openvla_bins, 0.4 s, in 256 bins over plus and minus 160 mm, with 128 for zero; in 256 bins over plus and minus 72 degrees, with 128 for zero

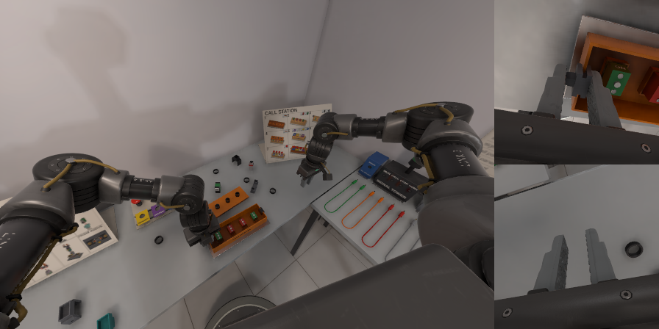R 260 82 748, 0 70 71, -85 37 -37, 21. L -151 290 640, 0 70 71, 85 -37 37, 23. Base. Camera 1460, 0 -70 -71

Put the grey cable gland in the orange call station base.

128 128 128 128 128 128 49 128 133 133 128 128 128 0 128 128 128
